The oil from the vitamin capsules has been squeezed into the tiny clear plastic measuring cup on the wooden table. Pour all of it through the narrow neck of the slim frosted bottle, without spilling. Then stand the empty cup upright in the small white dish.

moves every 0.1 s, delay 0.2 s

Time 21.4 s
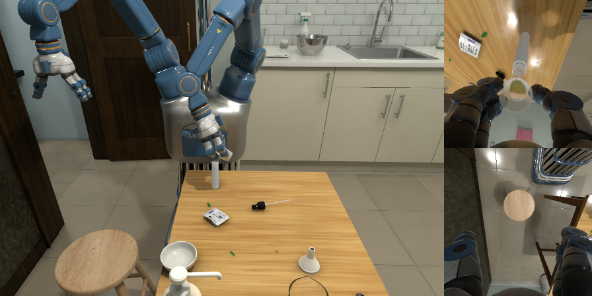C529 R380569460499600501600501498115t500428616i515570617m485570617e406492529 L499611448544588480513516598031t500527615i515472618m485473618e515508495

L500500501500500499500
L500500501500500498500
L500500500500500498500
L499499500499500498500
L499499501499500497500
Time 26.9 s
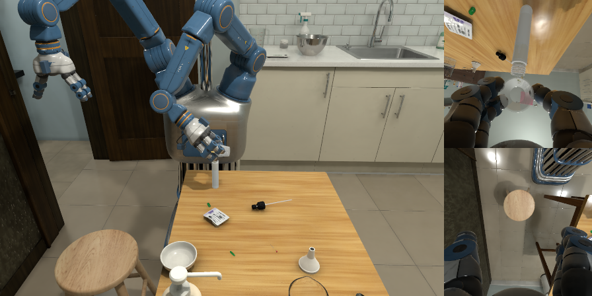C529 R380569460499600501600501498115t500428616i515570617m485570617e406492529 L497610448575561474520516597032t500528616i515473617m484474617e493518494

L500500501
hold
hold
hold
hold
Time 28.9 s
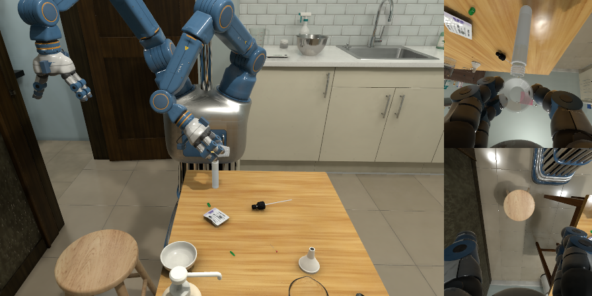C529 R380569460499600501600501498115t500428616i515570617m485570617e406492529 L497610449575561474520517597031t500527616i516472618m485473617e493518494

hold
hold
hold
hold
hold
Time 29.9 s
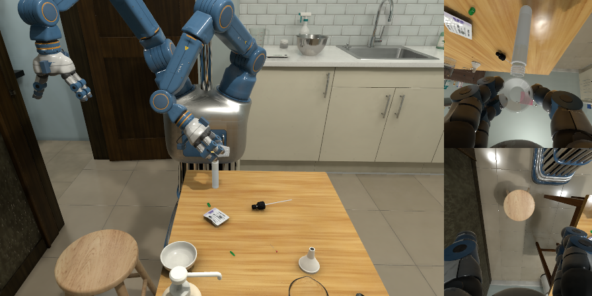C529 R380569460499600501600501498115t500428616i515570617m485570617e406492529 L497610449575561474520517597031t500527616i516472618m485473617e493518494

hold
hold
hold
hold
hold
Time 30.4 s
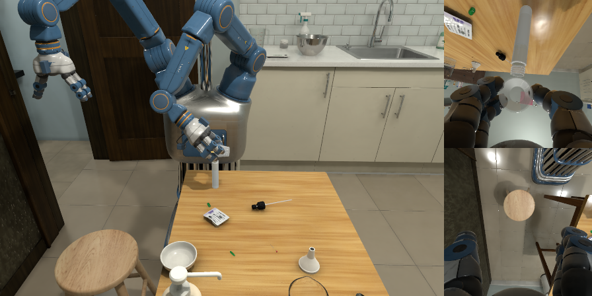C529 R380569460499600501600501498115t500428616i515570617m485570617e406492529 L497610449575561474520517597031t500527616i516472618m485473617e493518494

L499499500
L499499500500500499500
L499500500499500498500
L499500500499500498500
L499500501499500497500
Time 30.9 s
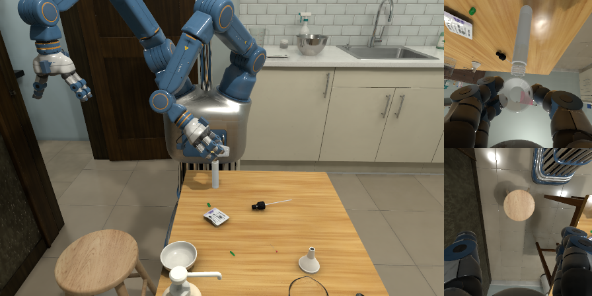C529 R380569460499600501600501498115t500428616i515570617m485570617e406492529 L496610448576560474520516597031t500527616i516472618m485473617e493518494

L500500501499500497500t500497499i498504499m500503499
L500500500500500497500
L499499500500500496500
L499500500499500495500
L499500501499500495500
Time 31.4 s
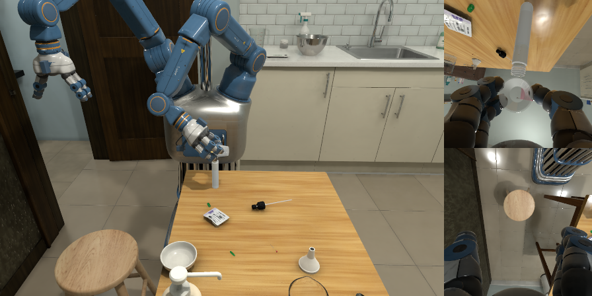C529 R380569460499600501600501498115t500428616i515570617m485570617e406492529 L496610448579556473521517596031t500527616i515472618m485473617e490520494

L499500501499500496500
L499500501499500496500
L499500500499500495500
L499500500499500495500
L499500500499500495500
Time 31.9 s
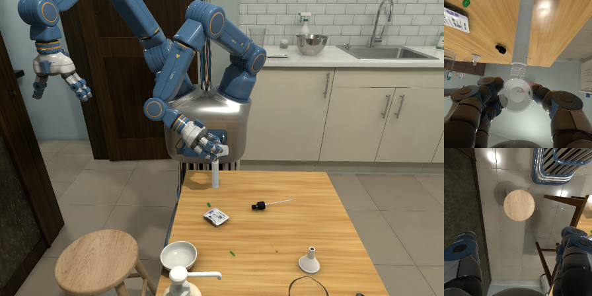C529 R380569460499600501600501498115t500428616i515570617m485570617e406492529 L495610449583548473522516596031t500527616i515472618m485473617e486524495

L499499500498501496500
L499499501498501496500
L499500501499500495500
L499500500500499496500
L499500500499500496500
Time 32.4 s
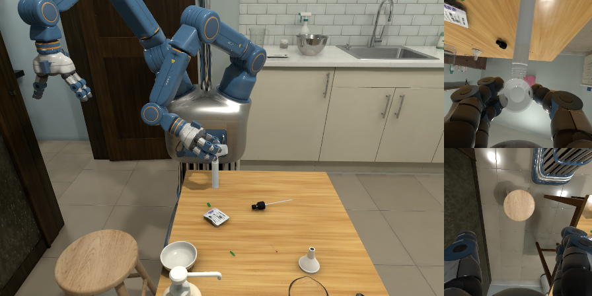C529 R380569460499600501600501498115t500428616i515570617m485570617e406492529 L495610449587540471524516596031t500527616i515472618m485473617e482527495

L499500501499500496500
L499500501499500497500
L499500500499500497500e499505498
L499500500
L500500501500500498500
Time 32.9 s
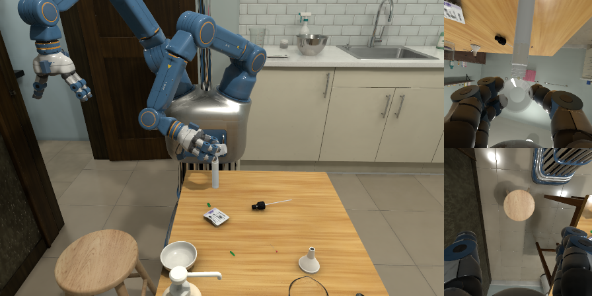C529 R380569460499600501600501498115t500428616i515570617m485570617e406492529 L494610449590533471525516596031t500527616i515472618m485473617e479531495

hold
hold
hold
hold
hold
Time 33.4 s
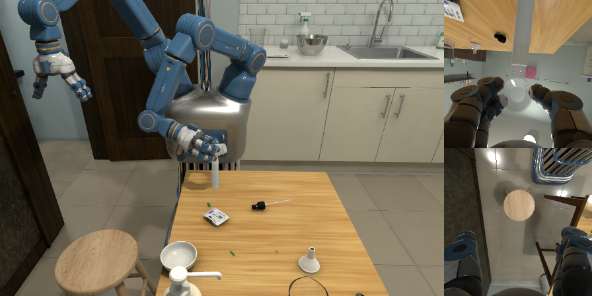C529 R380569460499600501600501498115t500428616i515570617m485570617e406492529 L494610449591530471526515595031t500527616i515472618m485473617e479532495

hold
hold
hold
hold
hold
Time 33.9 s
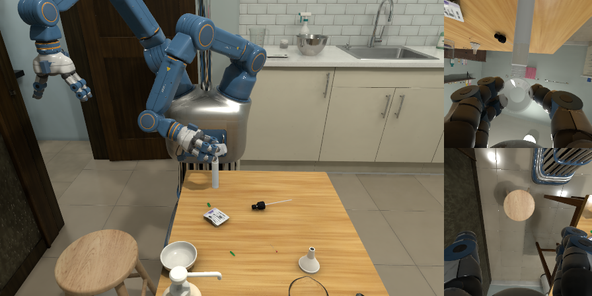C529 R380569460499600501600501498115t500428616i515570617m485570617e406492529 L494610449591530471526515595031t500527616i515472618m485473617e479532495

hold
hold
Li500504499
hold
hold
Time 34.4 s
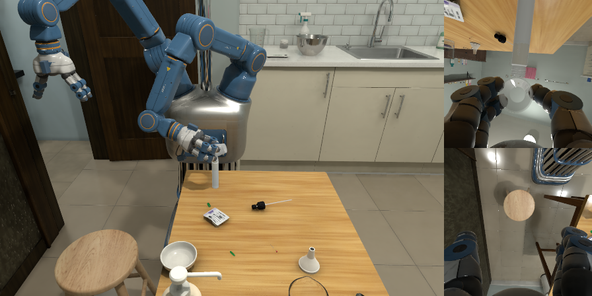C529 R380569460499600501600501498115t500428616i515570617m485570617e406492529 L494610449591530471526515595031t500527616i515472618m485473617e479532495

hold
hold
hold
hold
hold
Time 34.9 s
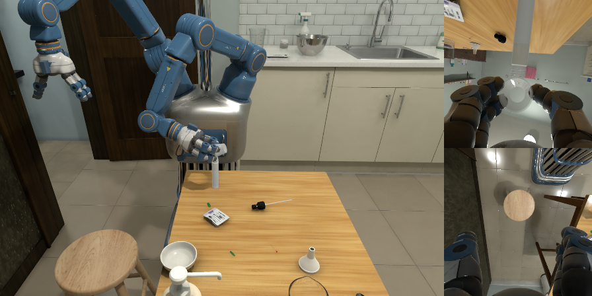C529 R380569460499600501600501498115t500428616i515570617m485570617e406492529 L494610449591530471526515595031t500527616i516472618m485473617e479532495

hold
hold
hold
hold
hold
